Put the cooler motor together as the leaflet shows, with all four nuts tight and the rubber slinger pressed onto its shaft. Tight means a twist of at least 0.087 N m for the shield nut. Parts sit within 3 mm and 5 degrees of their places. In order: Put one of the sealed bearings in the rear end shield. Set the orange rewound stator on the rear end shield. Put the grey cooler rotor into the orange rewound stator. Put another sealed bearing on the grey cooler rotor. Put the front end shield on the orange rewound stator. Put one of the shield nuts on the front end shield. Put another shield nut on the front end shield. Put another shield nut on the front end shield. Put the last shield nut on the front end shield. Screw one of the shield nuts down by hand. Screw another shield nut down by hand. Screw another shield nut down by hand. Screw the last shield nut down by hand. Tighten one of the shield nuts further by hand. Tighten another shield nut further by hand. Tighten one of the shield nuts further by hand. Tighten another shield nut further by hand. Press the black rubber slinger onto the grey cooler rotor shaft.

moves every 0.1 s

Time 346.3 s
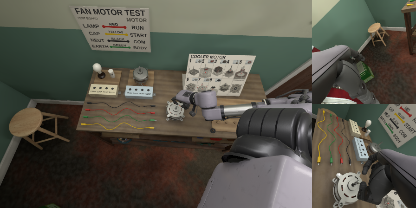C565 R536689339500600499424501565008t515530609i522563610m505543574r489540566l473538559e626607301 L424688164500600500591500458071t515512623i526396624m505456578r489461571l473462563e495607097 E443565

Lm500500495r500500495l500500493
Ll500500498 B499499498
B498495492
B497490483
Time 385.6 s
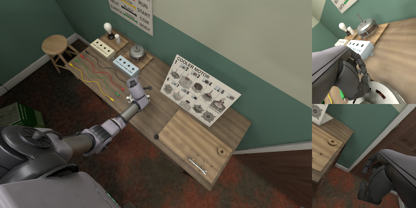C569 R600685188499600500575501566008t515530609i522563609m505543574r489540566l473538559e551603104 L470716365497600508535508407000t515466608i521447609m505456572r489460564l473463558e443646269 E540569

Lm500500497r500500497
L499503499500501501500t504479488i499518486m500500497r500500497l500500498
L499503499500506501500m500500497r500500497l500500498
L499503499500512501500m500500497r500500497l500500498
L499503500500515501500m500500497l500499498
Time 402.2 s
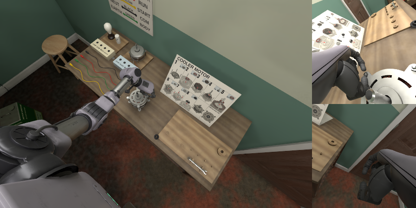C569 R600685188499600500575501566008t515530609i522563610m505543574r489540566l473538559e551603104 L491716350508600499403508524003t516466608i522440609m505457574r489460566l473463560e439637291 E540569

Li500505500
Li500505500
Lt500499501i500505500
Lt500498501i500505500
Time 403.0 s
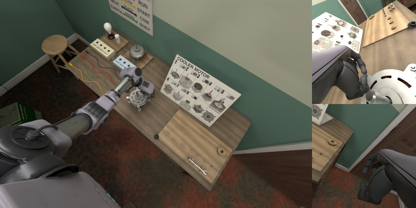C569 R600685188499600500575501566008t515530609i522563609m505543574r489540566l473538559e551603104 L491716349508600498404508528000t515464608i521447609m505456573r489460565l473462559e439637291 E540569

L499503500500514500500m500500497r500500497
L499503500500515500500m500500497r500500497l500500498
L499503500500515500500t504479488m500500497l500500498
L499504499500515500500m500500497r500500497l500500498
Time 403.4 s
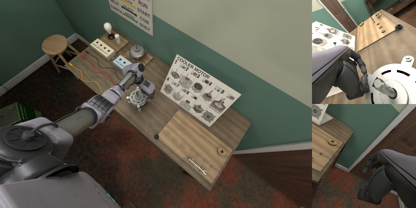C569 R600685188499600500575501566008t515530609i522563609m505543574r489540566l473538559e550603104 L491716349507600496413508548000t515465608i521447609m505456569r489460561l473463555e446633297 E540569

L499504499501515500500m500500497r500499497l500500498
L499503499501515500500m500500497l500499498
L499503499500510500500m500500497r500499498l500499498
Lm500500497r500499498l500499498
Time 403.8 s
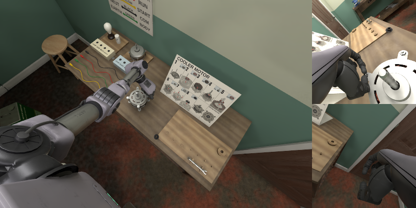C569 R600685188499600500575501566008t515530609i522563609m505543574r489540566l473538559e550603104 L491716349506600495421508561000t516465608i521446609m505456565r488459558l473462553e454628303 E540569

hold
Lm500499498r500499499l500499499
Lt503479488r500499499
Lt502484492i499513491m500500502r500500502l500500501
Lt500495497i500501497m500501507r500501505l500501505
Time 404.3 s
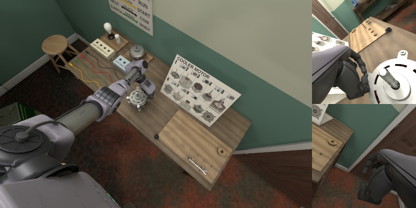C569 R600685188499600500575501566008t515530609i522563609m505543574r489540566l473538559e551603104 L491716349506600495421508561000t516465608i521446609m505456564r488458557l473461552e454627304 E540569

Lt500504500i501492500m500502508r500501505l500501506
Lt500505500m500501508r500501506l500500506
Li501493502m500500505r500501505l500500504
Li500497501m500499503r500501504
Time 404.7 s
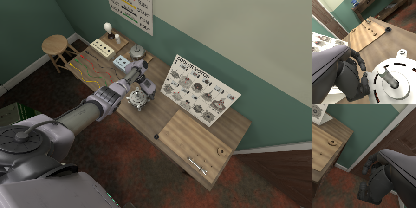C569 R600685188499600500575501566008t515530609i522563609m505543574r489540566l473538559e551603104 L491716349506600495421508561006t516469607i522438610m505457573r489460564l473462559e455627304 E540569

hold
L499501499500499500500r500500501
L499499499500492500500t500500502
L499494500500485500500
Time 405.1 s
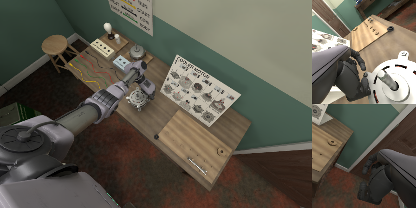C569 R600685188499600500575501566008t515530609i522563609m505543574r489540566l473538559e551603104 L491716349506600496417507555007t516470608i522438610m505457574r489460566l473462560e452629302 E540569

L499489500500480499500
L500484501501479499500
L500489500500486499500
hold
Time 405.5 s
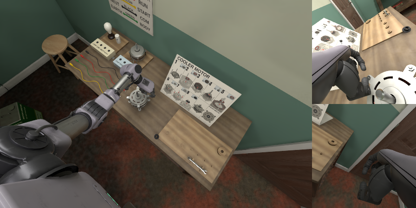C569 R600685188499600500575501566008t515530609i522563610m505543574r489540566l473538559e551603104 L491711349507600497406508535007t516470609i522438610m505457574r489460566l473462560e439637292 E540569

L501499501
hold
hold
L500505499500504500500
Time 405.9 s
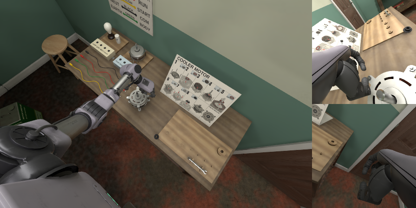C569 R600685188499600500575501566008t515530609i522563609m505543574r489540566l473538559e551603104 L491711349508600497407508535007t516470609i522438610m505457574r489460566l473462560e438637292 E540569

L501510499500508500500
L502511499
L501509500500502500500
L499508499
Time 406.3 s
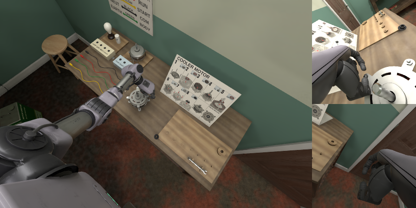C569 R600685188499600500575501566008t515530609i522563609m505543574r489540566l473538559e551603104 L491715349508600496409508541007t516470609i522438610m505457574r489460566l473462560e443635295 E540569

L500506500
hold
L500504498
Lt500500501i500502500
L500503498500500500500t500496501i500505500
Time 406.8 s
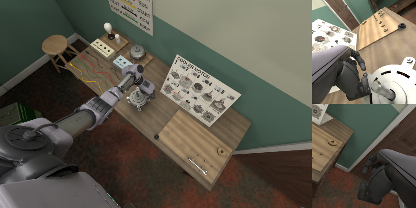C569 R600685188499600500575501566008t515530609i522563609m505543574r489540566l473538559e551603104 L491716349507600497409508541007t516469608i522438610m505457574r489460566l473462560e444635296 E540569

hold
Li500505500
Lt500498501i500505500
Lt500498501i500505500
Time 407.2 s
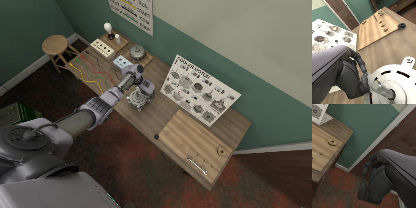C569 R600685188499600500575501566008t515530609i522563609m505543574r489540566l473538559e551603104 L491716349507600497409508541000t516465608i522444610m505457574r489460566l473462560e444635296 E540569

Lt500502501i500505500
Lt500498499i500504498
L500504498500501500500t501488494i499512492m500500497r500500498l500500498
L499503498500505500500t503479490i499517487r500500497
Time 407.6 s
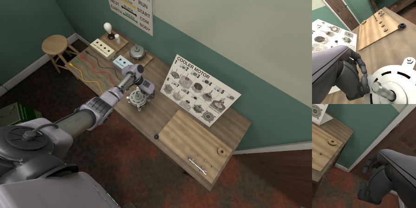C569 R600685188499600500575501566008t515530609i522563609m505543574r489540566l473538559e551603104 L491716349507600497410508542000t515465607i521447609m505457574r489460566l473462559e444635296 E540569

L500503499500510500500t504478489i499519486m500500497l500500497
L499503499500514500500t504478488m500500497r500500497
L500504499500514500500m500500497r500500497l500500498
L499504499500514500500m500500497l500500498
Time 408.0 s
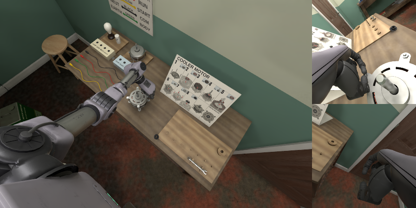C569 R600685188499600500575501566008t515530609i522563609m505543574r489540566l473538559e550603104 L491716349507600496416508554000t515465608i521447609m505456570r489460562l473462557e451630301 E540569

L499504499500514499500m500500497r500500497l500500498
L499504499501510499500m500500497l500500498
L499503498m500500497r500499497l500499498
L499503498501502500500m500500497l500499498
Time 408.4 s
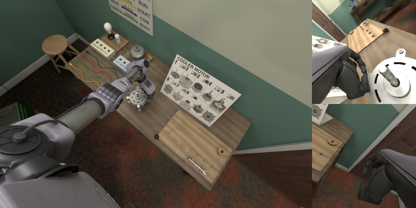C569 R600685188499600500575501566008t515530609i522563609m505543574r489540566l473538559e550603104 L492716349506600495425508565000t516465608i521446609m505456566r488460558l473462554e457625306 E540569

Lm500499498r500499498l500499498
Lm500499498r500499499l500499498
Lr500499499
Lt502484491i499514490m500500502r500500502l500500501
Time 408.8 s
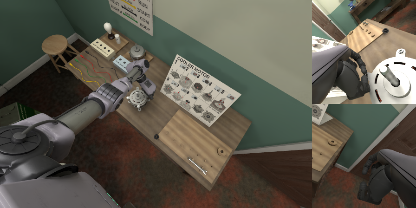C569 R600685188499600500575501566008t515530609i522563609m505543574r489540566l473538559e551603104 L492716349506600495425508566000t516465608i521446609m505455563r488458556l472460551e457625306 E540569

Lt500495497i500501497m500501507r500501505l500501504
Lt499503500i501492500m500501507r500502508l500500506
Lt499505501i501492501m500500506r500502507l500501505
Lm500500506r500501505l500501504
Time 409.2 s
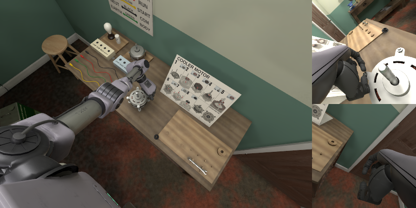C569 R600685188499600500575501566008t515530609i522563609m505543574r489540566l473538559e551603104 L491716349506600495425508566004t515467607i522439609m505456571r489460565l473461557e458624306 E540569

Lt500504502m500500504r500500502
hold
L500502498499499500500
L500500498500492500500
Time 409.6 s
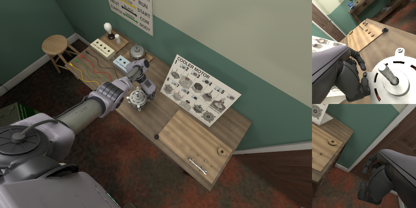C569 R600685189499600500575501566008t515530609i522563609m505543574r489540566l473538559e551603104 L492716349506600495424508565007t516470607i522438609m505456574r489460566l473462559e458624307 E540569

L500495498500486500500
L498489496500487500500
L500484500500491499500t501499500
L501488502500495499500
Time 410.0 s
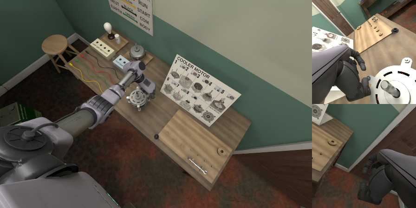C569 R600684188499600500575501566008t515530609i522563609m505543574r489540566l473538559e551603104 L491711349506600496415507552008t516470609i522438609m505456574r489460566l473462559e446634297 E540569

hold
L500499500
hold
L500500500
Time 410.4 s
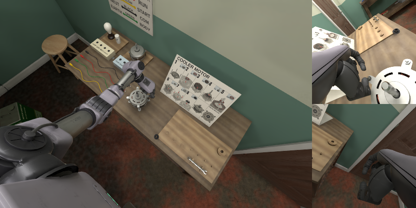C569 R600685188499600500575501566008t515530609i522563609m505543574r489540566l473538559e551603104 L491711349507600496414508551008t516470609i522438609m505456574r489460566l473462559e444634296 E540569

L501500499500499500500
L503494492500496500500
L505489483500492500500
L504492470500488500500
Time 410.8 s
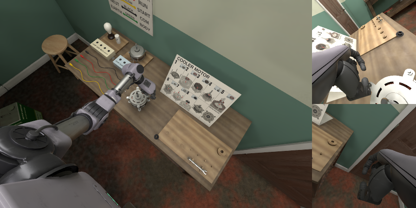C569 R600685188499600500575501566008t515530609i522563609m505543574r489540566l473538559e551603104 L493708344507600497410507544008t516470609i522438609m505456574r489460566l473462559e440637291 E540569

L502496463500484499500
L493501464500483499500
L482504472500483499500
L470506484500483500500
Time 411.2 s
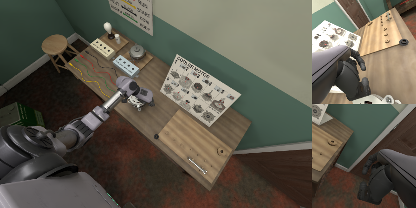C569 R600684188499600500575501566008t515530609i522563609m505543574r489540566l473538559e551603104 L488708331508600499402508520008t516470609i522438609m505456574r489460566l473462559e424643274 E540569

L463508493499483500500
L467507500500486499500
L476505503500489499500
L487503502500494500500
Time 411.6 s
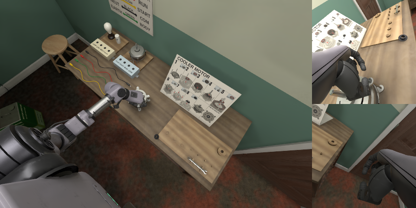C569 R600685188499600500575501566008t515530609i522563609m505543574r489540566l473538559e551603104 L476710331508600500400508501008t516470609i522438609m505456574r489460566l473462559e409640269 E540569

hold
hold
L500500500
hold
L500504500
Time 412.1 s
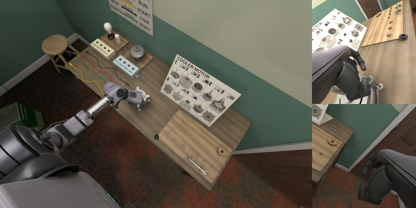C569 R600685188499600500575501566008t515530609i522563609m505543574r489540566l473538559e551603104 L475711331508600500400508501008t516470609i522438609m505456574r489460566l473462559e408639268 E540569

L499509500
L499511500
L499510501
L500507501
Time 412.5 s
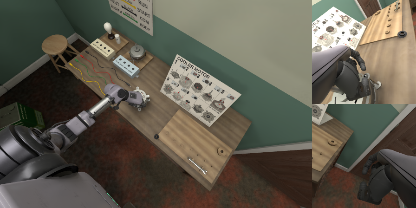C569 R600685188499600500575501566008t515530609i522563609m505543574r489540566l473538559e551603104 L475715331508600500400508501008t516470609i522438609m505456574r489460566l473462559e410640269 E540569

L501505501
hold
L500501500t500499500i500501500
L500502499t500496500i500505500
hold
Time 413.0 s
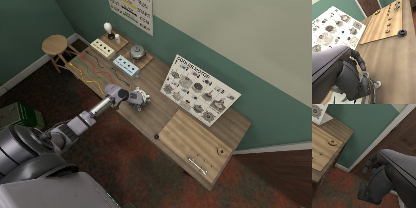C569 R600685188499600500575501566008t515530609i522563609m505543574r489540566l473538559e551603104 L475716331508600500400508501007t516469608i522438610m505456574r489460566l473462559e411640269 E540569

L500502500t500496500i500505500
L501503500t500502500i500505500
Li500505500
Li500505500
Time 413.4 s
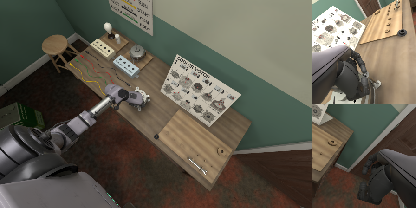C569 R600685188499600500575501566008t515530609i522563609m505543574r489540566l473538559e551603104 L475716331508600500400508501003t515468608i522445609m505456574r489460566l473462559e411640269 E540569

Li500505500
Lt501491498i500506496m500500499r500500499
Lt502482494i499513491m500500497r500500497l500500498
Lt503476489i498518486
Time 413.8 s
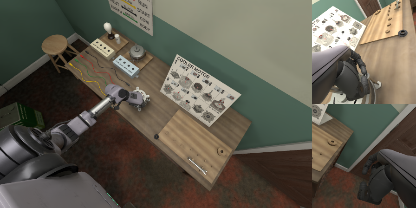C569 R600685188499600500575501566008t515530609i522563609m505543574r489540566l473538559e550603104 L476716331508600500400508501000t516466607i521448608m505456573r489460565l473462559e411641269 E540569

L498503499500501500500m500500497r500500497l500500497
L498503499500506500500m500500497r500500497
L498503499500512500500t503480489m500500497l500500498
L498503499500516500500m500500497r500500497l500500498
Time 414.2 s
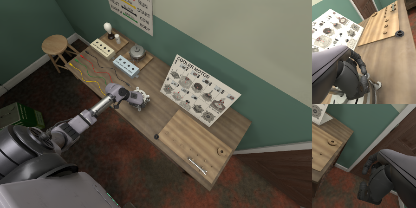C569 R600685188499600500575501566008t515530609i522563609m505543574r489540566l473538559e550603104 L476716331508600500401508506000t515465608i521448608m505456569r489460561l473462556e412640271 E540569

L498503499500517500500t503479489i498519487m500500497r500499497l500500498
L498503499500517500500m500500497l500499498
L498504499500517500500t503479488i498519486m500500497r500499498l500499498
L498504499500517500500i498520485m500500497r500499498l500499498
